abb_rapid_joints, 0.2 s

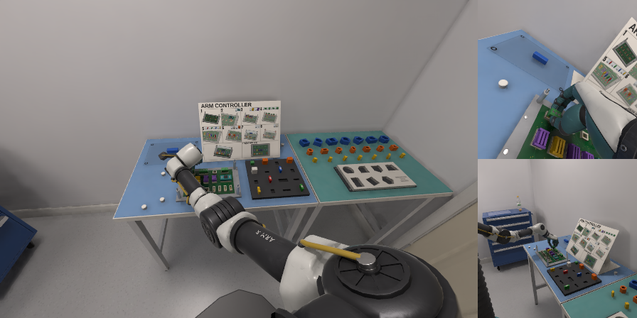R joints 50 -2 38 -22 -50 42, 708 -246 48, 9 6 -99, 86 -50 5, 10, tips 14 34 124, 22 58 125, 5 59 124, -10 43 56, -22 42 51. Torso joints 321. Base. Head -36 40. Camera 88 -53 687, 58 -45 -68, -59 -81 3
MoveAbsJ [50.4,-2.2,38.5,-22.4,-50.3,41.8], vmax, fine, tool0;
g_MoveTo 9.9;
Set_thumb [14.3,33.6,123.9];
Set_index [22.1,58.4,125.3];
Set_middle [5.0,58.7,124.4];
Set_ring [-9.9,43.1,55.5];
Set_little [-21.8,41.6,50.6];
Set_torso [320.7];
Set_base [0.0,0.0,0.0];
Set_head [-35.9,39.9];

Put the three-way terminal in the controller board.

MoveAbsJ [50.8,-2.3,37.2,-22.7,-49.5,42.3], vmax, fine, tool0;
g_MoveTo 0.0;
Set_thumb [17.8,63.5,110.9];
Set_index [20.3,42.2,118.4];
Set_middle [5.5,47.1,118.9];
Set_ring [-10.0,43.4,55.4];
Set_little [-21.0,40.7,51.0];
